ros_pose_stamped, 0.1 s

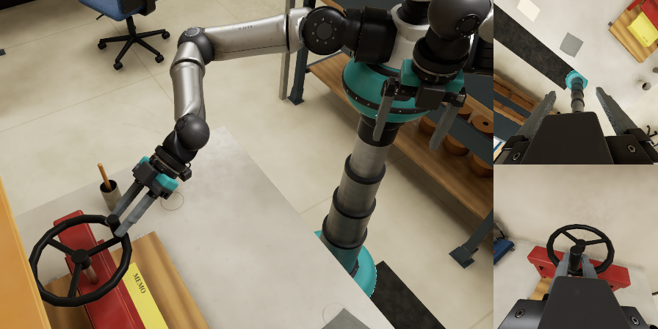R 501 -503 1278, 72 -48 -50, -56 -83 0, 23. L 339 -14 1471, 0 0 -100, 0 -100 0, 80. Camera 879 -161 1988, -63 -14 -77, -22 97 0
right_pose: {position: {x: 0.5010, y: -0.5031, z: 1.2778}, orientation: {x: 0.828, y: -0.253, z: 0.479, w: 0.146}}
right_gripper: {position: 0.0233}
left_pose: {position: {x: 0.3391, y: -0.0137, z: 1.4706}, orientation: {x: 1.000, y: 0.000, z: 0.000, w: 0.000}}
left_gripper: {position: 0.0800}

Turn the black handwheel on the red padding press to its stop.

right_pose: {position: {x: 0.5010, y: -0.5031, z: 1.2778}, orientation: {x: 0.828, y: -0.254, z: 0.479, w: 0.146}}
right_gripper: {position: 0.0203}
left_pose: {position: {x: 0.3389, y: -0.0138, z: 1.4707}, orientation: {x: 1.000, y: 0.000, z: 0.000, w: 0.000}}
